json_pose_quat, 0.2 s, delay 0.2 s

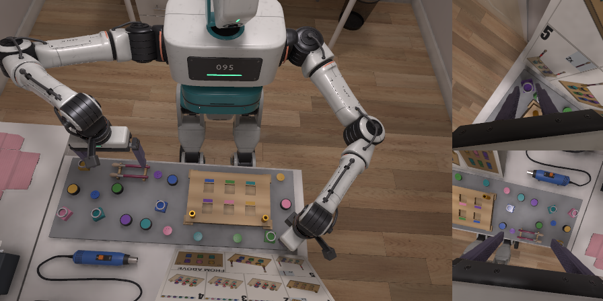R 375 -298 220, 0 0 -100, 0 -100 0, 128. L 558 209 56, 0 0 -100, 66 -75 0, 43. Base. Camera 706 -35 989, -43 5 -90, 2 100 5
{"right": {"position": [0.375, -0.298, 0.220], "rotation": [0.000, -1.000, 0.000, 0.000], "gripper": 0.128}, "left": {"position": [0.558, 0.209, 0.056], "rotation": [0.000, 0.936, 0.353, -0.002], "gripper": 0.043}, "base": [0.000, 0.000, 0.000]}

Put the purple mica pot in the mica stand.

{"left": {"position": [0.560, 0.208, 0.037], "rotation": [0.000, 0.924, 0.381, -0.002]}}
